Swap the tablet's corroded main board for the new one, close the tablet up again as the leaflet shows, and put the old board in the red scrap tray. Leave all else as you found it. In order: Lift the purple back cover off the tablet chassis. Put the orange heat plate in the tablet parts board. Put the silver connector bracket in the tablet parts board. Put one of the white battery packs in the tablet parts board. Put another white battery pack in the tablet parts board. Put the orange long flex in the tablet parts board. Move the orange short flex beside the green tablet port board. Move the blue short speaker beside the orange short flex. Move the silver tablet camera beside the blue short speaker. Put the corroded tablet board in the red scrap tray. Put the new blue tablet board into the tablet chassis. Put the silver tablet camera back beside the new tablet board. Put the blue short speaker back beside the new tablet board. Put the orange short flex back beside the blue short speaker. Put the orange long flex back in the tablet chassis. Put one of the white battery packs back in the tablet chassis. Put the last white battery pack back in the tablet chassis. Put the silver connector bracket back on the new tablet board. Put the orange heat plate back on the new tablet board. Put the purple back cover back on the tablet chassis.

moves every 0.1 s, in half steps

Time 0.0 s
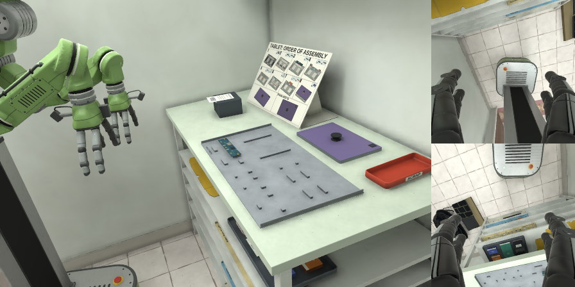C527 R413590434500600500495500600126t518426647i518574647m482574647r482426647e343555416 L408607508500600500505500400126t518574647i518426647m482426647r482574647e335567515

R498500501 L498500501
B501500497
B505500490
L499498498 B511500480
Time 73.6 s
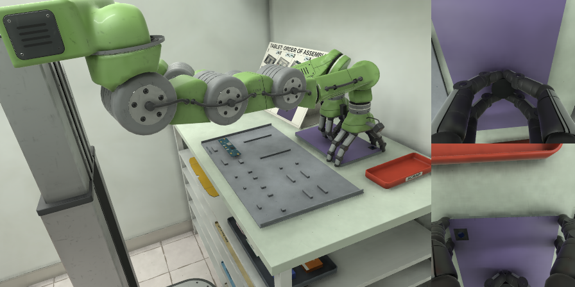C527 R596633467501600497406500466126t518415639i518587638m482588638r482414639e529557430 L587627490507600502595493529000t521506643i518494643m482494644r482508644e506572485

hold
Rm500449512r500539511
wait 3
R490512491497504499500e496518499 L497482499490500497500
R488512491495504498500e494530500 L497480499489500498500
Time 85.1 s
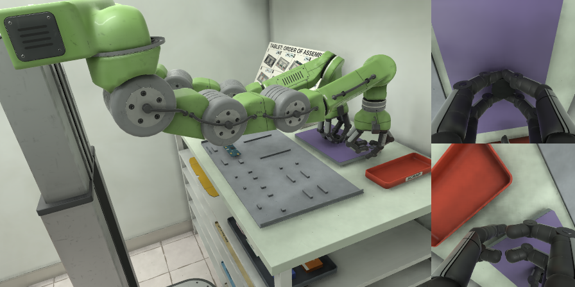C527 R599627456500600500405500531000t500500646i518511608m482511608r482489608e530568422 L587628490513599502595487529000t521504643i518494642m482495643r482507644e503579485

R494504502500538500500
R494504502499538498500
R494504500499536498500
R494504500502536499500
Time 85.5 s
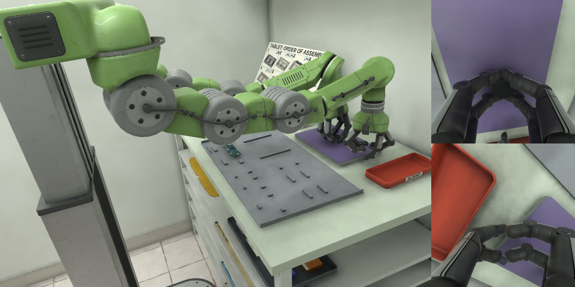C527 R599629457500600499417501555000t500500646i518511608m482511608r482489608e529569423 L587628490513599502595487529000t521504643i518494642m482495643r482507644e503579485

R494504500502538499500
R496504499500534500500
R496504501500520500500
R496502501
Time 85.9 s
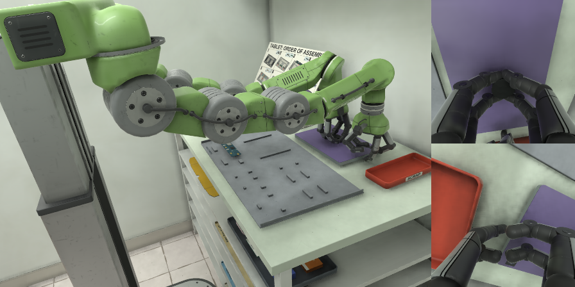C527 R599630458500600500431500573000t500500646i518511608m482511608r482489608e530569423 L587628490513599502595487529000t521504643i518494642m482495643r482507644e503579485

R494502500
R494500500
R494500500
hold
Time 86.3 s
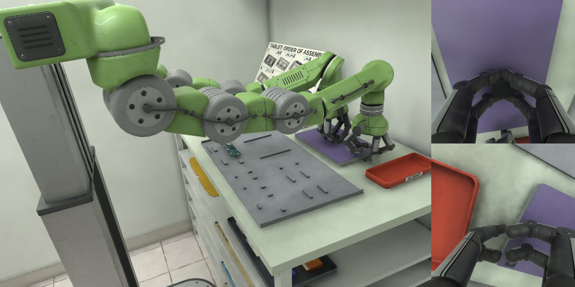C527 R599631458500600500431500573000t500500646i518511608m482511608r482489608e529569423 L587628490513599502595487529000t521504643i518494642m482495643r482507644e503579485

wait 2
R496498499
R494498500
hold
R494498502t500499501
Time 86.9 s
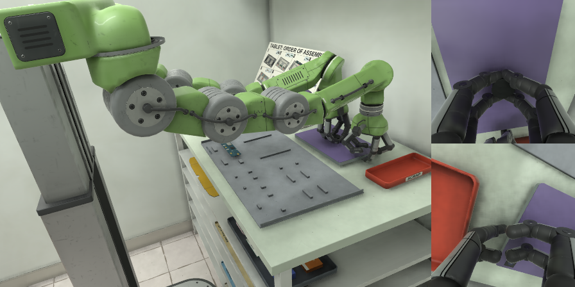C527 R599631458500600500431500573000t500500646i518511608m482511608r482489608e529569423 L587628490513599502595487529000t521504643i518494642m482495643r482507644e503579485

R494496502
R492496503
R492498503
R492498503
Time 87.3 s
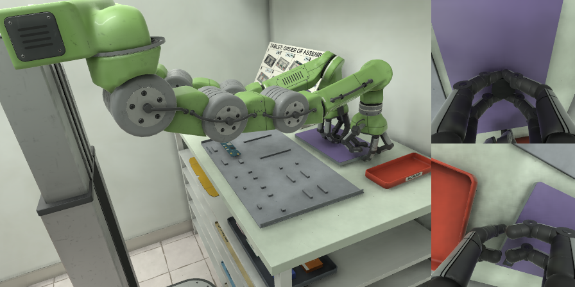C527 R599631459500600500431500573000t500499647i518511608m482511608r482489608e529569424 L587628490513599502595487529000t521504643i518494642m482495643r482507644e503579485

R492498503
hold
R494500500t500501499
R494500500
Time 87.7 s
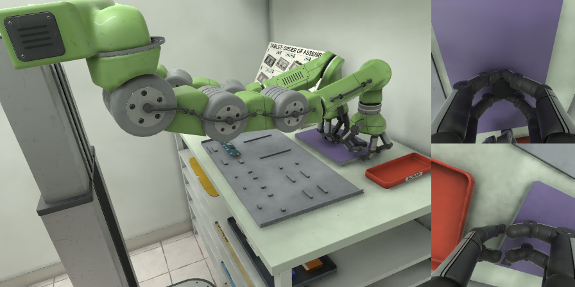C527 R598631460500600500431500573000t500500647i518511608m482511608r482489608e529568424 L587628490513599502595487529000t521504643i518494642m482495643r482507644e503579485

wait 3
Rt501500500
hold
hold
Rt500500501
hold
hold
Rt500499501
hold
R494498500
Rt500498500
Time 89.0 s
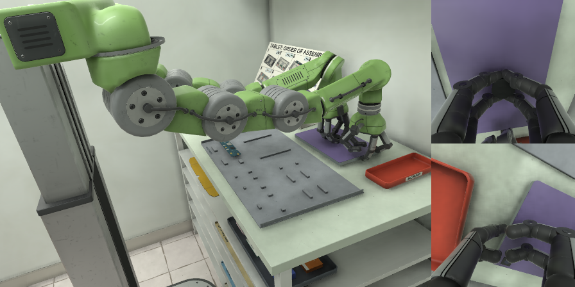C527 R598631460500600500431500573000t500501647i518511608m482511608r482489608e529568424 L587628490513599502595487529000t521504643i518494642m482495643r482507644e503579485

R492498501
hold
R494498502
R494498502
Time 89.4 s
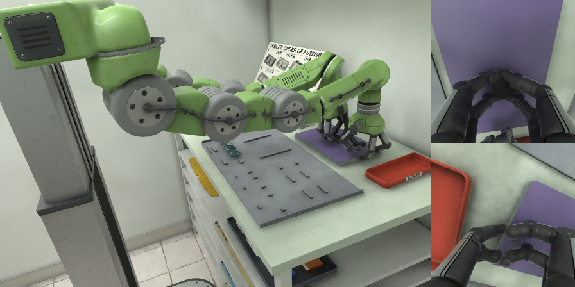C527 R598631461500600500431500573000t500499647i518511608m482511608r482489608e529569425 L587628490513599502595487529000t521504643i518494642m482495643r482507644e503579485

R492498503t500501500
R492498503
hold
R494500502t500503499
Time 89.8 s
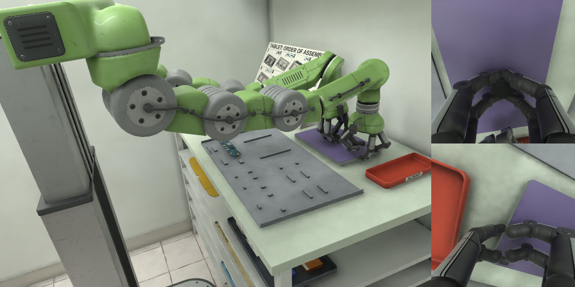C527 R598630461500600500431500573000t500497648i518511608m482511608r482489608e529568425 L587628490513599502595487529000t521504642i518494642m482495643r482507644e503579486

hold
Rt499504498
Rt499505498
hold
Rt499505498
Rt499505497
